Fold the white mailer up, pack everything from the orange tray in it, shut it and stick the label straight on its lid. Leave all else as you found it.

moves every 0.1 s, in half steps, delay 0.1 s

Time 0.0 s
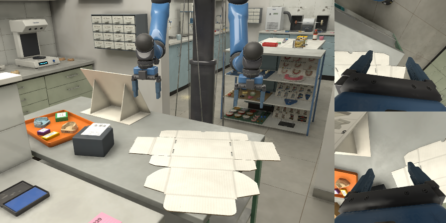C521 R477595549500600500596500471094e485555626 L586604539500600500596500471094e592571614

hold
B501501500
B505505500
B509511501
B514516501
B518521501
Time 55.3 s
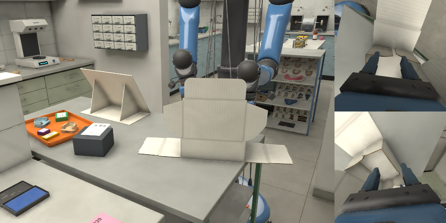C521 R526604515525596485554499584060e523577596 L569614492501600500484500401060e608570559

R383518484515566510500
R385532482515564508500
R383536482515562508500
R381534481515562508500
R384536478513562508500
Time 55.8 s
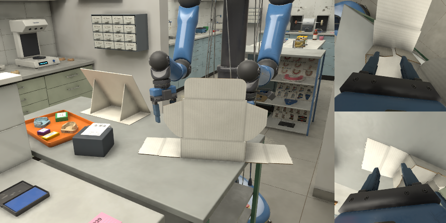C521 R494609513508599487593498536060e515574591 L569614492501600500484500401060e608570559

R391538475511560510500
R402548477509550509500
R418560483507538507500
R440564493505520505500
R462558498502506502500
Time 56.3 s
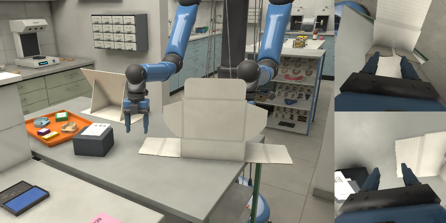C521 R467620509497600496599503486060e504565582 L569614492501600500484500401060e608570559

R480538497
hold
hold
hold
hold
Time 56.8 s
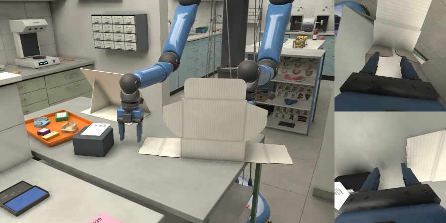C521 R462627510495600496599504484060e501564581 L569614492501600500484500401060e608570559

hold
R500506490
R498508488
R498510488
hold
R499506492
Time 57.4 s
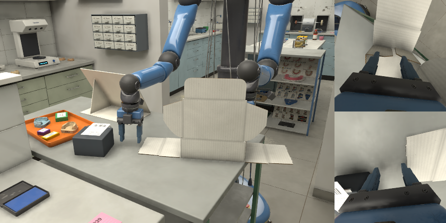C521 R462628509495600496599504484060e501563580 L569614492501600500484500401060e608570559

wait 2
R497516491 L500528488496500501505
R497526491500502500500 L498528486
R497524493
R499518494 L500528490
R505512495
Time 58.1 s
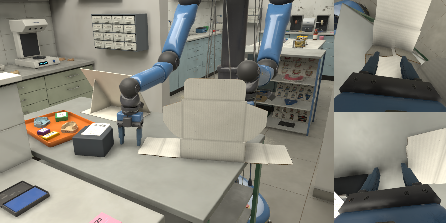C521 R461632508495600496598504483060e501562580 L569614491501600500484500401060e608570559

R511512494
R515512492502500498500 L501530494502500500500
R517512493
R515510492501500492500
R513506492498500486500
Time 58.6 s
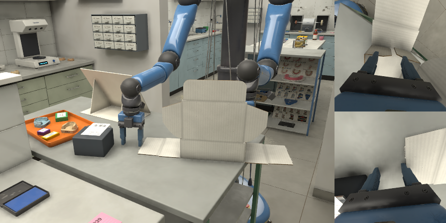C521 R463632508496600496598504483059e502563580 L569613491500600498484498401064e608570559

R507502493496500485500
R507496493496500487500
R509492491494500489500
R512488490494500487500 L501530494
R516486490493500483500
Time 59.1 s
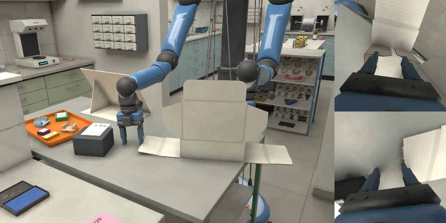C521 R464630508506599492598492482059e499563581 L569613491500600498484498401064e608570559

R518486489489500478500
R526490486486502472500
R537490484483502465500
R545472485482504463500
R551454486480506462500
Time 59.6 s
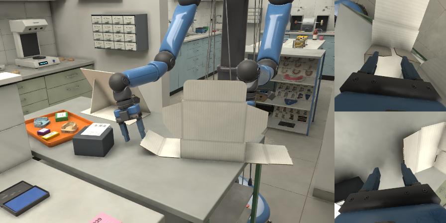C521 R468625507528594480594469483058e496563583 L569613491501600497484498401064e608570559

R555454484480506462500
R559464483482508461500
R564472482480508458500
R568474480480510458500
R572480481484510463500
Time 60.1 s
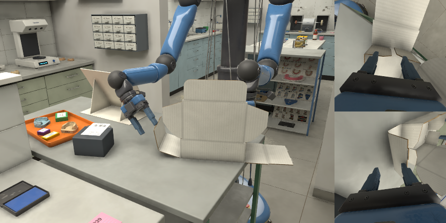C521 R483613504556573461575435487060e498568590 L569613491500600498484498401064e608570559

R576486480485508467500
R576494480488508474500
R568500480493508483500
R541502484498504490500
R514504490499500496500
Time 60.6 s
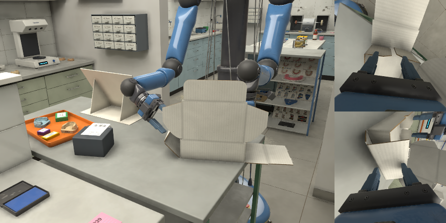C521 R502608501568550447554416491060e506575598 L569613491500600497485497401064e608570559

hold
hold
R502520488501500496512
R500526486501500494500
R506526485501500496500
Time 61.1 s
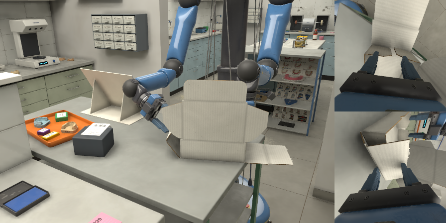C521 R503608501569547445551415491059e506575598 L569613491500600497485497401064e608570559

R517526484
R523516481
R531510483
R537506482
R537502482
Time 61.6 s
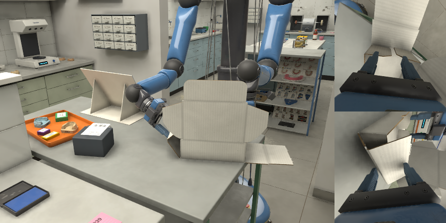C521 R508611498570546446550414492072e507575597 L569613491500600497484497401064e608570559

R533502481
R527506482503500507500
R521512485508500530500
R512516486510500552500
R506522487512500567500
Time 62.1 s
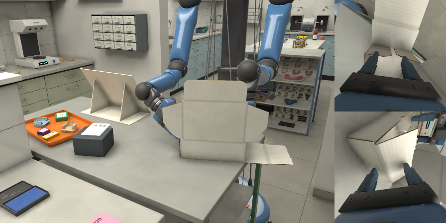C521 R516611496565554447558419490072e512576598 L569613491500600497485497401064e608570559

R502530490513500573500
R497536491514502567500
R491538491511502556500
R483540493510500550500
R476538496509500544500
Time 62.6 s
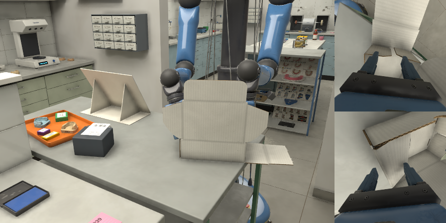C521 R517618495521586454593468483072e521577598 L569613491500600498485498401064e608570559

R476532496507500535500
R482528497506500527500
R488518496504500515500
R497510495503500505500
hold
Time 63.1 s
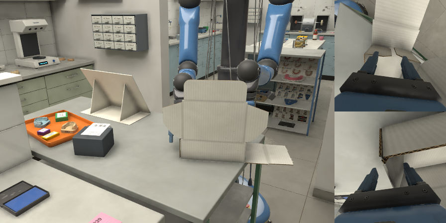C521 R512624495495591459598498483072e524578598 L569613491500600498485498401064e608570559

hold
R501510480501500506494 L500522488500502500500
R503516468502500510500 L499514482498504500500
R502514474503500509500 L497510481502504500500
R500508490 L500506490506502499500
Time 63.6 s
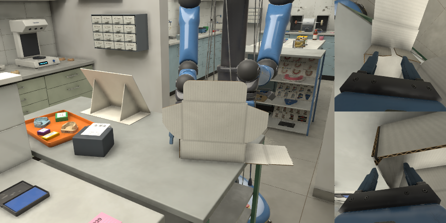C521 R512626493491591460598502482072e525576595 L569613489500600497483497401065e608570559

R498504500500500500494 L501506496
L500506500
R498502502500500500494 L502506502502500500500
hold
R500500498500500500494
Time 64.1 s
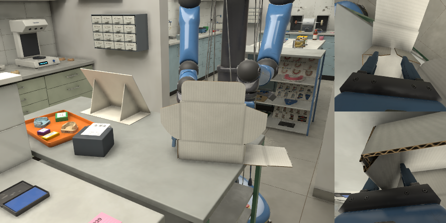C521 R513627492490591460598503482054e525576594 L568613488500600499482499402065e607568557

L500508498
R498500500500500502494
hold
R498500500500500500494
hold
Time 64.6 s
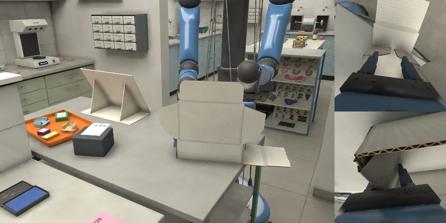C521 R513627492489591460598504483043e525576594 L568613488500600500482500402065e607568557

R498502500500500500494
hold
R500502500500500502494
hold
R502502498500500502494
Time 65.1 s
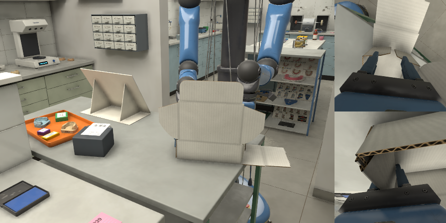C521 R512627492490591460598503482031e525576594 L568613488500600500482500402065e607568557

hold
R504502501500500502494
hold
R504502499500500502494
hold
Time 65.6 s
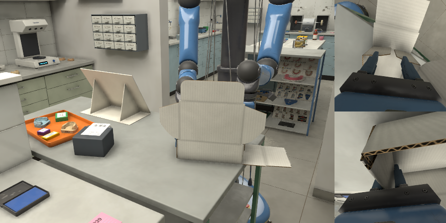C521 R512627492490591460598502482023e525576594 L568613488500600500482500402064e607568557

R504502499501500504494
hold
R504504501502498502494
hold
hold
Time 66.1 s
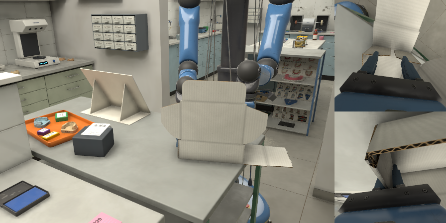C521 R512627492491591460598502482016e525576594 L568613488500600500482500402064e607568557

R504502501501500504500
R506502499501500504494
R506502499
hold
hold
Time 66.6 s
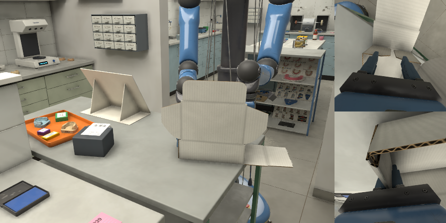C521 R512627492490591460598503482014e525576594 L568613488500600500482500402064e607568557

R504504501502498502495
hold
hold
hold
hold
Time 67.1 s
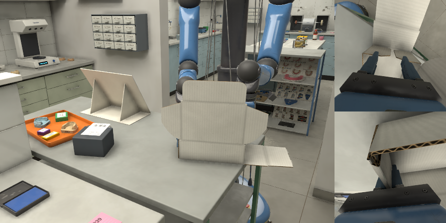C521 R512627492490591460598502482013e525576594 L568613488500600500482500402064e607568557

hold
hold
R504502499502500502490
hold
hold
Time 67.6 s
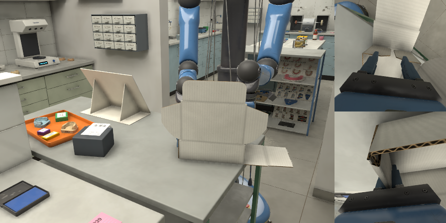C521 R512627492490591460598502482013e525576594 L568613488500600500482500402064e607568557

hold
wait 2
R504510501501498504508
R506516499
R504520499
R504524499501498504508
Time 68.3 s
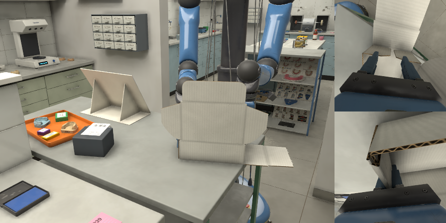C521 R512627492491591460598502482013e525576594 L568613488500600500482500402065e607568557

R502530498502500502500
R502534498502500502508
R502538498
R502542498
hold
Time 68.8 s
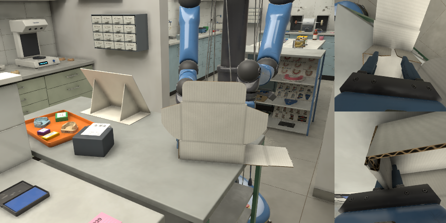C521 R512629491490591460598502481014e525576594 L568613489500600499482499402064e607568557

R502538498502498502508
hold
hold
hold
hold
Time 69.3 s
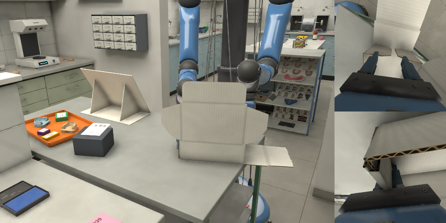C521 R512629492490591461598503481014e525576593 L569613489500600500482500402065e607568557

hold
R500536498499498504490
R498536498
hold
hold
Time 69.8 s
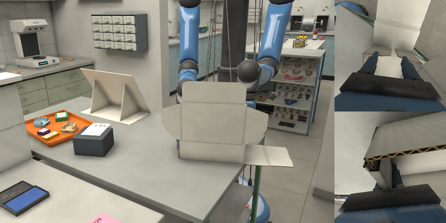C521 R512629492490591461598502481013e525576593 L569613489500600500482500402065e607568557

R498536498499498504500
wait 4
R498528498499498504516
R498522500
R496516499
R496510499
hold
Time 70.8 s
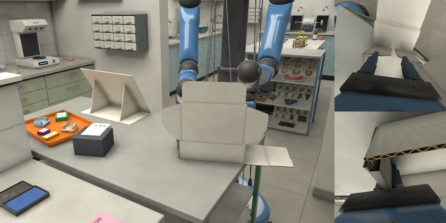C521 R512629492491592461598502481015e525576593 L569613489500600500482500402065e607568557

hold
R500512498
hold
hold
R500500500
R500492500
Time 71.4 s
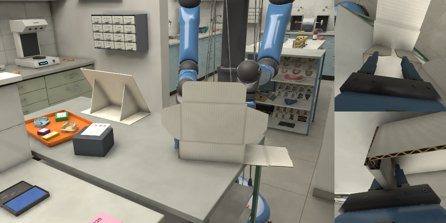C521 R512629492490591461598503482029e525576594 L569613489500600500482500402065e607568557

R500492498
hold
hold
hold
hold
hold
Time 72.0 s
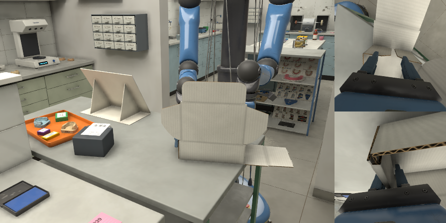C521 R512627492490591460598503482029e525576594 L568613488500600500482500402065e607568557

R502498502
R501496504
hold
R500502500
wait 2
R497518493500502500471 L530488487500474500496
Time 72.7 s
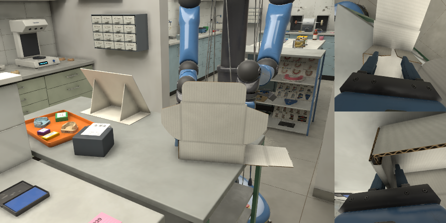C521 R512627492490591460598503482029e525576595 L568613488500600500482500402065e607568557

R496530487500504500500 L561474473498450500500
R498520490 L571482471498438502500
R498518498 L571502475498432502506
L569514474498428500500
L568518476498428500500
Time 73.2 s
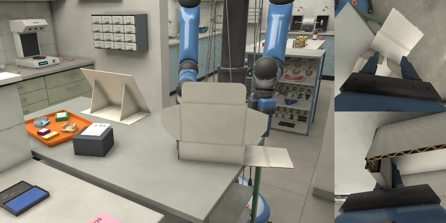C521 R512629491490591460598502480013e525575593 L583610483500600499527499404061e613569556

L570520481498430500500
L569520485498430500500
L571518485498428500500
L573522485498430500500
L573538487498436500500
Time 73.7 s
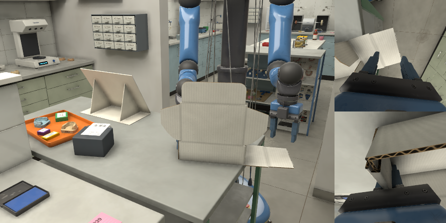C521 R512629491491591460598501480013e525576593 L603614479501600497582497443061e621571556

L571554489498446500500
L554558488498468500500
L534554489500488498500
L515532492
L503510494
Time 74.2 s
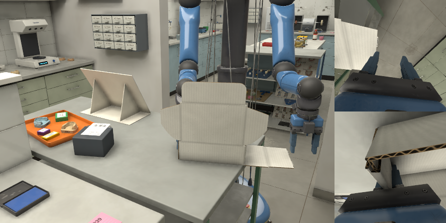C521 R512629491491591460598501480013e525576593 L620627476503600496598497481061e627573557

hold
L498500498500500500500
L497504495
L496518489
L495530483500502500500
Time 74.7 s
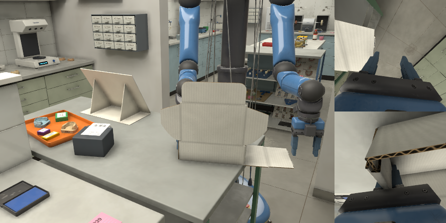C521 R512629491491591460598501480013e525576593 L621629476503600496598497481061e627573557

L494530485
L491522493
L488512498
L484504499500500502500
L484498499500500512500
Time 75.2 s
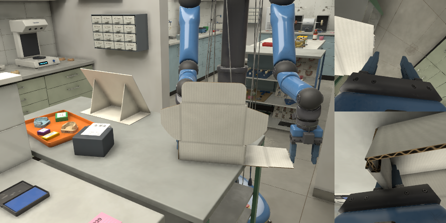C521 R512629491491591460598501480013e525576593 L619635474503600496598497480061e627571555

L486494498501500522500
L488488498501502522500
L486484498499500518500
L484480498495498519500
L480478497490498527500
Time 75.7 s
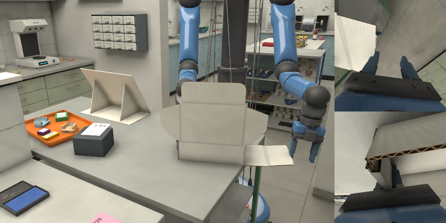C521 R512629491491591460598501480013e525576593 L617632474488599496597511480060e629572556

L472478498487496534500
L465476501487494543500
L462458508487494545500
L460442512489492545500
L449446514493492545500
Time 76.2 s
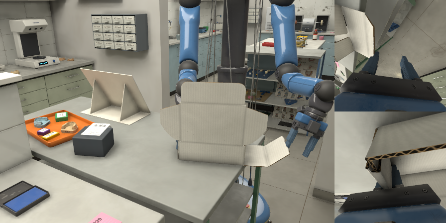C521 R512629491491591460598501480013e525576593 L610623474457589483590540481060e633576564

L440458511495492544500
L434468510497492544500
L428474507499492542500
L428482509504494539500
L429486511505498533500
